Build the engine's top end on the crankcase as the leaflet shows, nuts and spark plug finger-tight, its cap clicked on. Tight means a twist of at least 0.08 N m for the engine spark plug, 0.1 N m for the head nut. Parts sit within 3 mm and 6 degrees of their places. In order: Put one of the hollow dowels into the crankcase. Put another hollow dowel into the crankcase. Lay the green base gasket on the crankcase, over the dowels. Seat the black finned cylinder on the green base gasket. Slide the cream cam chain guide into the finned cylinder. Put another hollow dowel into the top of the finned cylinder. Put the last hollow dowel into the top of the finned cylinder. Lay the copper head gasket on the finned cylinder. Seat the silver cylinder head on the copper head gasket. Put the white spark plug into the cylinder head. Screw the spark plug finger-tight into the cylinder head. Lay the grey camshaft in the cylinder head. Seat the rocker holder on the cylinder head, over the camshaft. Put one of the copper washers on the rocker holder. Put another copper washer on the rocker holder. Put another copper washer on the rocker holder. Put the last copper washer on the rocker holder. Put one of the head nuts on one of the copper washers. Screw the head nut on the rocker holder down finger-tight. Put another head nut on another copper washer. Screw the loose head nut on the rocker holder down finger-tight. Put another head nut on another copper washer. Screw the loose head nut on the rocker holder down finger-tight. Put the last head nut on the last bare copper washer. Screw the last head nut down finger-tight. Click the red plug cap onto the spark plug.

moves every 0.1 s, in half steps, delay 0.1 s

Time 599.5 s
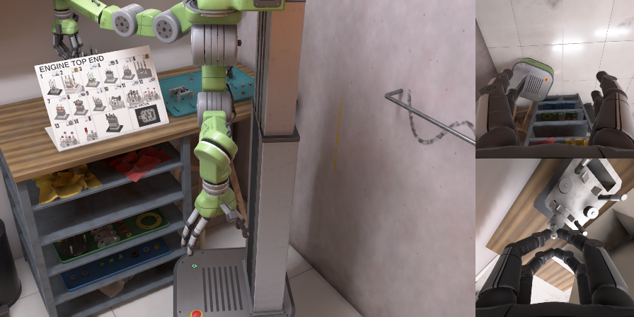C532 R341690725500600500594500467005t518489646i518510646m482504646r482494645e410643692 L491712493500600500411500453126t518574647i518426647m482426647r482574647e488663569

R490496509502612500500
R491496512502612502500
R495496514502612502500
R499496516500612502500
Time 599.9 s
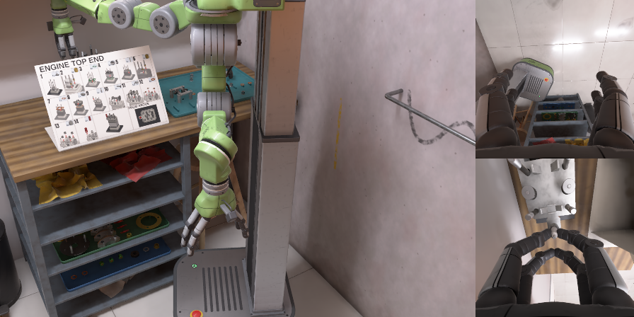C532 R339690727500600500540500408004t518489646i518510646m482504646r482494645e408636693 L491712493500600500411500453126t518574647i518426647m482426647r482574647e488663569

R503496516500612500500
R505496516500610500500
R509496514502610500500e504484508
R510496508502582500500e504494504
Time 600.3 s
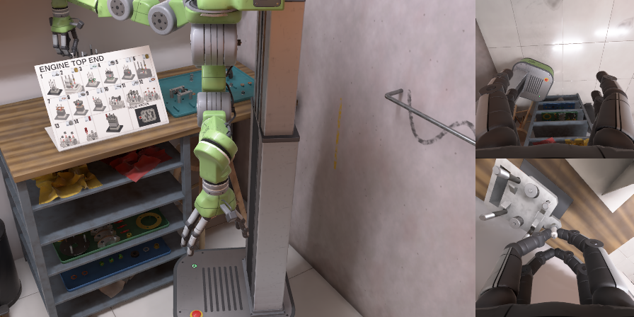C532 R339690731500600500460500408005t518489646i518510646m482504646r482494645e407630695 L491712493500600500411500453126t518574647i518426647m482426647r482574647e488663569

R508496502500538500500
R504496500500510500500
R504496498
hold
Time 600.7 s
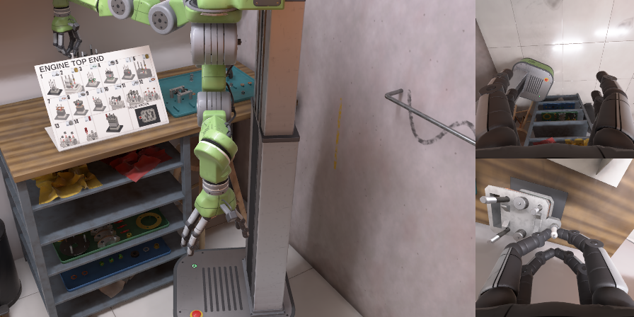C532 R339690732500600500437501423005t519489646i518510646m482504646r482494645e408629696 L491712493500600500411500453126t518574647i518426647m482426647r482574647e488663569

hold
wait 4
R506496498
hold
hold
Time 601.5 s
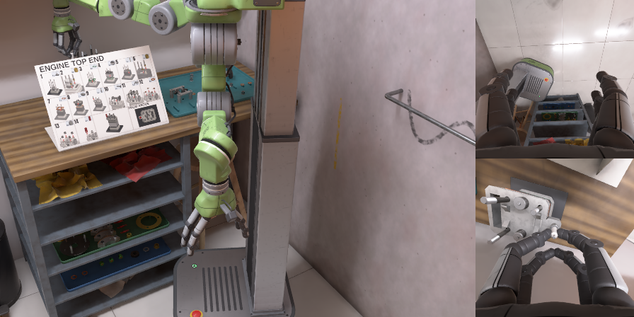C532 R339690732500600500437500422004t519490646i518510646m482504646r482494645e408629696 L491712493500600500411500453126t518574647i518426647m482426647r482574647e488663569

Rt500511495i500484493m500485492r500515493
Rt500503499i500495498m500495498r500504498
Rt500499500i500501500m500501500r500499500
R504496498t500499500i500501500m500501500r500499500
Rt500498500i500501500m500502500r500499500
Rt500497500i500501500m500502500r500498500
Rt500496500i500503500m500503500r500497500
